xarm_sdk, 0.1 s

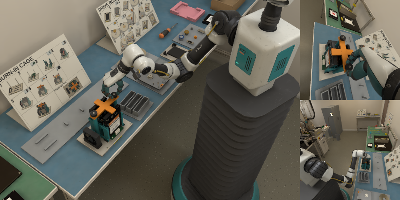R 491 -333 1056, 1 1 -100, 96 -27 1, 19, tips 8 28 123, 24 58 125, 7 65 126, -10 43 56, -22 42 51. Base. Camera 935 600 2154, -38 -55 -74, -83 56 1
arm.set_servo_cartesian([490.8, -332.9, 1056.3, 179.7, -0.4, 74.2])
arm.set_gripper_position(169)
arm.move_thumb(7.7, 27.5, 123.5)
arm.move_index(24.1, 58.3, 124.7)
arm.move_middle(7.2, 64.8, 126.1)
arm.move_ring(-10.1, 43.0, 55.6)
arm.move_little(-22.0, 41.8, 50.7)
base.move(0.0, 0.0, 0.0)

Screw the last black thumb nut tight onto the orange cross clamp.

arm.set_servo_cartesian([491.5, -334.6, 1057.5, 179.8, 0.1, 61.2])
arm.set_gripper_position(28)
arm.move_thumb(21.7, 60.5, 110.5)
arm.move_index(20.9, 46.6, 120.2)
arm.move_middle(5.6, 44.5, 117.0)
arm.move_ring(-10.2, 43.3, 55.5)
arm.move_little(-21.2, 41.0, 51.4)
base.move(0.0, -0.2, 0.0)
